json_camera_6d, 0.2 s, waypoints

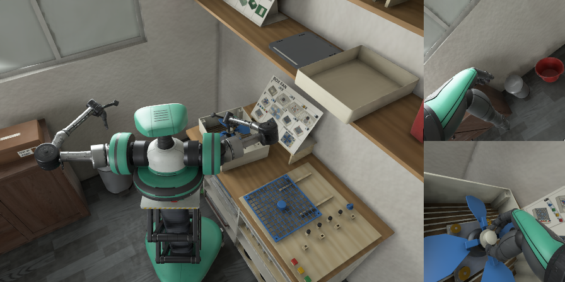R 121 -80 1936, 1 66 75, 38 -70 61, 33, tips 15 23 124, 24 71 125, 6 71 125, -10 40 66, -21 39 59. L -605 -114 1686, 0 67 75, 42 68 -61, 96, tips 15 12 123, 21 -106 124, 4 -106 125, -13 -107 122, -28 -104 102. Base. Camera 2271, -1 -67 -74
{"right": {"position": [0.121, -0.080, 1.936], "rotation": [-0.926, -0.275, 0.261, 0.378, -0.698, 0.608], "gripper": 0.033, "thumb": [0.015, 0.023, 0.124], "index": [0.024, 0.071, 0.125], "middle": [0.006, 0.071, 0.125], "ring": [-0.010, 0.040, 0.066], "little": [-0.021, 0.039, 0.059]}, "left": {"position": [-0.605, -0.114, 1.686], "rotation": [0.909, -0.313, 0.276, 0.417, 0.677, -0.606], "gripper": 0.096, "thumb": [0.015, 0.012, 0.123], "index": [0.021, -0.106, 0.124], "middle": [0.004, -0.106, 0.125], "ring": [-0.013, -0.107, 0.122], "little": [-0.028, -0.104, 0.102]}, "base": [0.000, 0.000, 0.000]}

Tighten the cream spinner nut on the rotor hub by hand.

{"right": {"position": [0.121, -0.080, 1.938], "rotation": [-0.923, -0.282, 0.261, 0.384, -0.696, 0.606], "gripper": 0.026, "thumb": [0.015, 0.026, 0.124], "index": [0.024, 0.066, 0.125], "middle": [0.006, 0.068, 0.125], "ring": [-0.010, 0.040, 0.066], "little": [-0.021, 0.039, 0.058]}, "left": {"position": [-0.605, -0.114, 1.687], "rotation": [0.910, -0.313, 0.271, 0.414, 0.681, -0.604], "gripper": 0.096, "thumb": [0.015, 0.012, 0.123], "index": [0.021, -0.106, 0.124], "middle": [0.004, -0.106, 0.125], "ring": [-0.013, -0.107, 0.122], "little": [-0.028, -0.104, 0.102]}, "base": [0.000, 0.000, 0.000]}
